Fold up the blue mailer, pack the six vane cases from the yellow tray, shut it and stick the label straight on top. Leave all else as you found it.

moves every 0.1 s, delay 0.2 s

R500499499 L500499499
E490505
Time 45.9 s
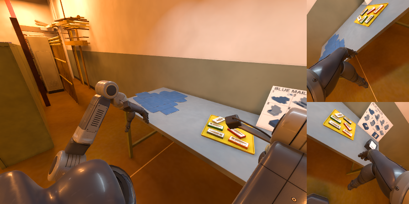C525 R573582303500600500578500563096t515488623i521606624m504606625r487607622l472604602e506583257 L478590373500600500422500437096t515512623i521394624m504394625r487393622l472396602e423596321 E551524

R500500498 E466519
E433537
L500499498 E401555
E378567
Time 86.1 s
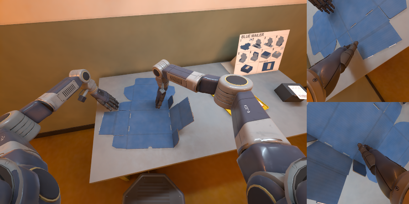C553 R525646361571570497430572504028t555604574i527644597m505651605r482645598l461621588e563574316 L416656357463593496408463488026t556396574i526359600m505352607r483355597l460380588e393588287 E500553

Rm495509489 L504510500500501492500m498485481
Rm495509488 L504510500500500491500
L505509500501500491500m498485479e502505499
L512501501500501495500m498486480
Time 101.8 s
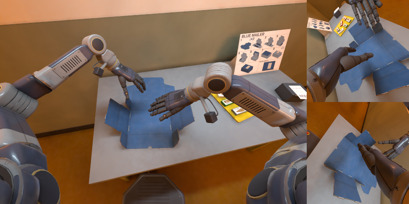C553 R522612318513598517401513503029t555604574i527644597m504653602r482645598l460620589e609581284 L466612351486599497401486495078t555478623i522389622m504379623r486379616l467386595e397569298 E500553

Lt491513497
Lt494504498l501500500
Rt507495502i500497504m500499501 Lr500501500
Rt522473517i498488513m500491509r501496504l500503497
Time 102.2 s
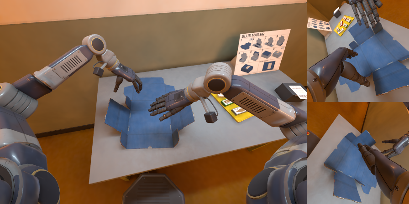C553 R522612318513598517401513503029t555604574i527644597m504653602r482645598l460620589e609581284 L466612351486599497401486494096t520512623i521397625m504394625r487393622l472398604e397569298 E500553

Rt518443535i496478519m500474518r502487512l502499502 Lt498501500
Rt489418546i495471521m499465519r504472520l507491509
Rt443409533i497479513m500465513r504471517l509488511
Rt447439516i498483508m500478505r503482509l509487511
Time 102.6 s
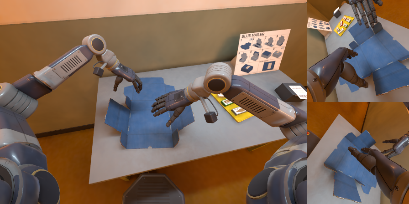C553 R522612318513598517401513503058t574552608i523623616m504629620r485631610l463618591e609581284 L466612351486599497401486494096t515513623i521397625m504394625r487393622l473398604e397569298 E500553

Rt462466500m500489502r501488505l505492506
hold
R500500498501500500500t493501500i500498501m500496501r500493502l501497502 L500500499t500497501i500501500m500503500r500503500l500503502
R505506492503497503500t496513501i500491500m500489500r500487500l501491505 L495506503500503495500t500489501i500510500m500512500r500511500l500510505
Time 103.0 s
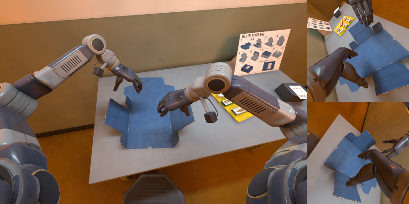C553 R522612318513598517401513503096t519490624i521602625m504607625r487608621l471605602e609581284 L466612351486599497401486494096t515512623i521397625m504394625r487393622l473398604e397569298 E500553

R511514484505493508500t498515501i500491500m500488500r500488500l501491505e515523461 L488514509500507489500t500489501i500510500m500513500r500512500l500510505
R514517480506491510500t499512500i500491499m500488500r500489500l501492504 L483518513500509486500t500488500i500508499m500513500r500512500l500509504
R514518479507490510500t500509499i500491499m500488500r500488500l501490504 L483519513500509486500t500488500i500509499m500512500r500512500l500511502
R513519480507490510500t500511500i500489500m500488500r500488500l500489503 L484519514500509487500t500487500i500511500m500512500r500512500l500512500
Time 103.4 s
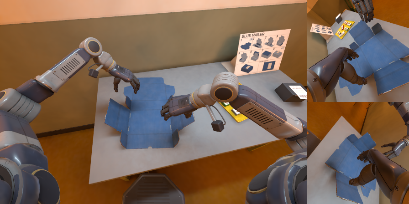C553 R525617313503597524400504495074t515504625i521592626m504594625r487595622l472596607e614589270 L462617355499600497400500503078t515500624i521408626m504407625r487406622l473409609e397576296 E500553

R513519481506491510500t500513500i500488500m500488500r500489500l500489502 L484520513500509487500t500487500i500512500m500512500r500512500l500510500
R511521484505493508500t500512500i500488500m500488500r500488500l500489500 L487522511500507489500t500488500i501512500m500512500r500512500l500509499
R508524488504494506500t500509500i500488500m500488500r500488500l500490499 L491525508500505492500t500490500i501512500m500512500r500512500l500511500e515507508
R503526493503496504500t500509500i500488500m500488500r500488500l500490499 L495526504501503495500t500491500i500512500m500512500r500512500l500510500
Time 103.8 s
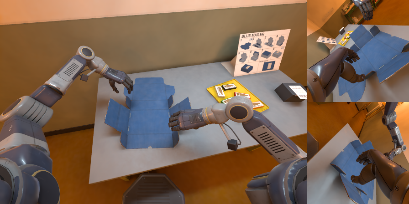C553 R530626306485593532402490482045t515518625i521578625m504579625r487580622l473582610e613601244 L456626361519598496403519515048t515485624i521422625m504422625r487421622l473423609e402583298 E500553

R500527498t500509500i500493500m500489500r500489500l500489500 L499527501t500491500i500505500m500507500r500505500l500505500
R498526501t501506498i500496499m500498499r500493500l500493500 L502526499t500491500i500506500m500505500r500505500l500502500
R497525502t500500499i500498500m500498500r500498500l500499500 L504524498t500496499i500504499m500502500r500504500l500501500
R496523503t500504499i500497500m500498500r500499500l500498500 L505523499t500499500i500502500r500502500
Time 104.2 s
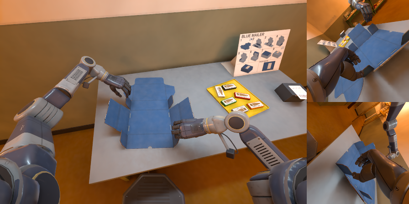C553 R530638305480592534403487478023t515528624i521567625m504566625r487566622l473568609e609606235 L455638363523597496405524518026t515474624i521433626m504433625r487432622l472432609e407588299 E500553

R496522504t501516496i500492498m500494499 L505522499t500495499i500503500m500501500r500502500
R497515502t500498501i500499500m500498500l500499500 L503514498t501484496i499507498m500504499
Rt500500501i500498500m500499500l500499500 Lt500499500i500501500m500501500
Rt499493503i500503502m500502501 L500499499500500500500i500498500
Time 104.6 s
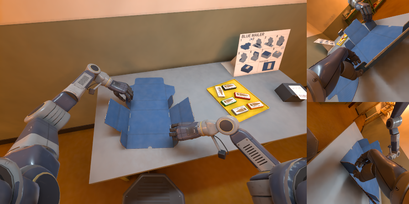C553 R528647306480592534403487478010t516537622i521561624m504563625r487565622l472567609e607609235 L457647362523597496404523518015t515467623i521438625m504436625r487435622l472433609e410591299 E500553

Rt500498501i500502501
Rm500501500
hold
hold
hold
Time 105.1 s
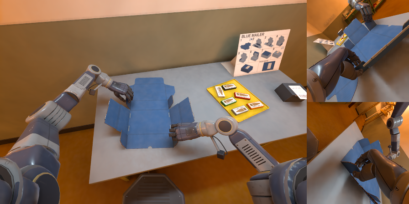C553 R528647306480592534403488478020t515530625i521564626m504564625r487565622l472566609e607609235 L457647362523597495404523518019t515470624i521436625m504436625r487435622l472433609e410591299 E500553

R500499500 L500499500
hold
hold
hold
R500500500t500506500i500493500m500495500r500494500l500495500 Lt500496500i500503500m500505500r500505500l500505500
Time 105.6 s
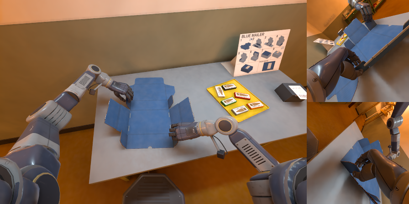C553 R528647306480592534403488478020t515530625i521564626m504564625r487565622l472566609e607609236 L457647363523597495404523518019t515470624i521436625m504436625r487435622l472433609e411591300 E500553

L500500499
Ri500493499m500495500r500494500l500495500 Lt500496500i500503500m500505500r500505500l500505500
Rt500505500i500493499m500495500r500494500l500495500 Lt500497500i500504500m500505500r500506500l500505500
Rt500505500i500494500m500495500r500494500l500495500 L500499499t500497500m500505500r500505500l500505500
Rt500505500m500495500r500494500l500495500 Lt500497500i500504500m500505500r500506500l500506500
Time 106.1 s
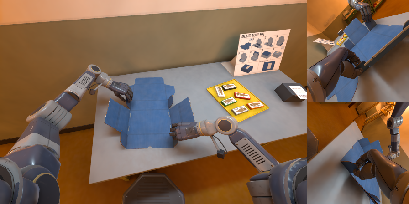C553 R529647307480592534403488478006t515536625i521556625m504558625r487558622l472560609e607609236 L457648363523597495404523518010t515466624i521440625m504442625r487442622l472439609e411591300 E500553

Rt500500499i500500499m500495500r500495499l501495500 Lt500497500i500504500m500505500r500505500l500506500
Rt500503499i500497499m500499500r500496499l501494500 Lt500496500i500504500m500504500
R501500500t501516494i500490496m500498498r500496500l500495500 Lt500496500i500504500m500503500
R500499500499500499500t503529488i499483494m500495497 L500499498501500501500t500501500i500505500
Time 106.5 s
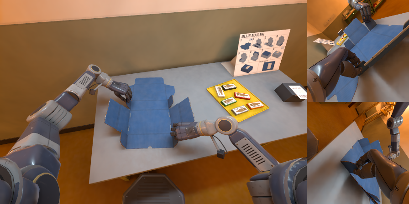C553 R529647307480592534403488478002t515537625i521555626m504553625r487551621l473553609e607609236 L457647363523597495404523518001t515463624i521445625m504448625r487448622l472447609e411591300 E500553

R497497504493499495500t504536481i498478490m500493496l500498500e505495529 L502498495506500503500t500493498i500503499m500502499r500503500l501503500e486501491
R494495508487499491500t504534482i497476489m501493496r501494497e506492552 L504497491511500506500t502479492i499509496m500505497
R492495511484499490500e502489561 L505496489514499507500t504466483i499515492m501508495
R492496512484498490500 L505496488514499507500t504466482i499518491m501509495
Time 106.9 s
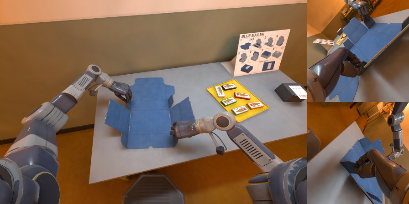C553 R528646309487596524403492478000t516541624i522554626m504552624r487549622l472550609e608607248 L458647362518598504403517520000t516461624i521446625m504450625r487451622l473449609e405592296 E500553

R492497513484498490500 L505496487514499507500i498520490m501511494r500502500l500501500
R492499513484498490500 L506497487514498506500t503469484
R494501514484498492500 L506498487514498506500t503470484m500513493
R496503515485498495500 L505499488514499506500r502506497e487503481
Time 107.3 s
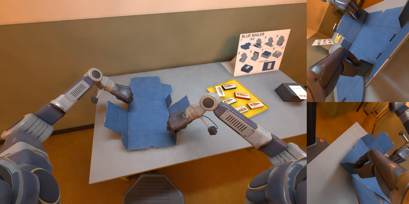C553 R525645313502600499403501475000t516540624i522553626m505552624r487549622l472550609e605601273 L460646358507596525402502519000t517458623i519445625m506449626r487452622l473451609e396594285 E500553

R498506518490498498500 L504500488515499504500e488505478
R500509521495499500500 L503501487516499501500e489510473
R501513521499500501500t503534482i497478489r502492496 L502502486516500500500e492514470
R502517520500499502500i497479490r502493497 L502504487516501500500
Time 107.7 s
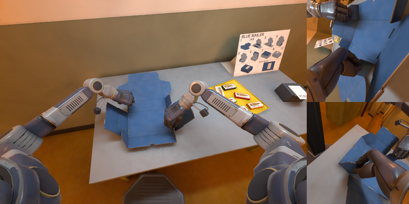C553 R523645320506598482404501471000t517541624i522553626m505552624r486551623l472550609e598597286 L461646354500588547402491516000t517458623i519446625m502450626r488452622l473451609e391597275 E500553

R503522519501499502500 L503506488516501500500
R504525515 L503507487515500501500
R504526511501500502500 L501510486512500501500t501470484
R504526507 L501513484508501501500
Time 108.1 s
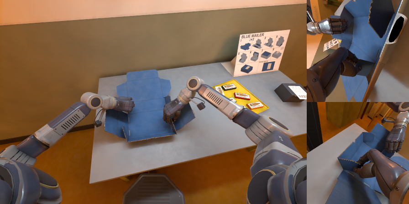C553 R523650329503598482404498470000t516543623i520554626m505555625r487547621l472550609e594598290 L462646350500575566402487513000t516458623i519446625m502449626r488451623l473451609e390604261 E500553

R504520502501499501500 L500517484504501501500t504469483i500519491m503510494
Ri499477489r500501500 L500522484
L498529485
R502507497 L497533487
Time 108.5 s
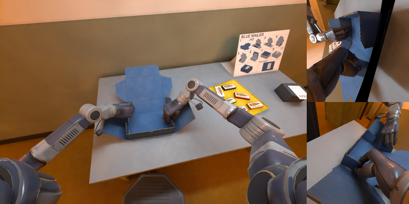C553 R523655332501598482405495470000t515543623i520555627m505555626r488544620l472550609e591600291 L462648345500567574402487512000t513458623i521445625m504448626r488451623l473451609e390609252 E500553

Rr500499500 L495536491496501503500
L494537495
L495529500499501503500m500511494l501502499
Ri499475488r500501500 L496520503501501502500
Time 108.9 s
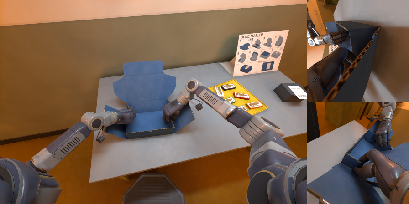C553 R523655332501598482405495470000t516544623i520556627m505555625r488544620l472550609e590600292 L463654341500567575402486512000t513458622i522443626m505449625r488453622l472451609e392611248 E500553

L498512502500501501500
hold
Rm499491495r500499500
hold
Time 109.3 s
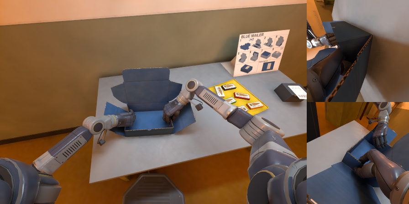C553 R523655332501598482405495470000t516544623i520556627m505555625r488545620l472550609e591600291 L463657340500564577402485512000t514458622i523443626m503449625r488454621l473452609e392612245 E500553

hold
Rr500501500 L497510501501500502500
L497511501503500502500
hold
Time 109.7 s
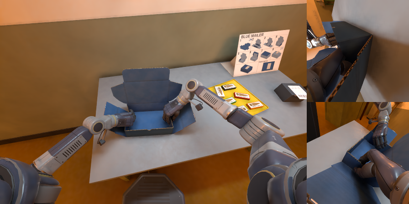C553 R523656332501598482405495470000t516544623i520556627m503554625r488544620l472550609e591600291 L463657340499562578402485511000t515458622i523443626m503449625r488454621l473452609e393612244 E500553

Rt502531483r500499500 L496510501500501502500
hold
hold
R500500500500500500500i499474488r500501500 L497511501
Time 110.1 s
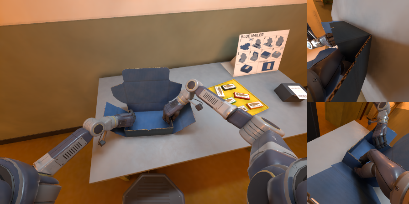C553 R523656332501598482405495470000t516544623i520556627m503554625r488544620l472550609e591600291 L462657340499561579402484511000t515457622i523443626m503449625r488454622l473452609e393612244 E500553

hold
hold
Rr500499500
hold
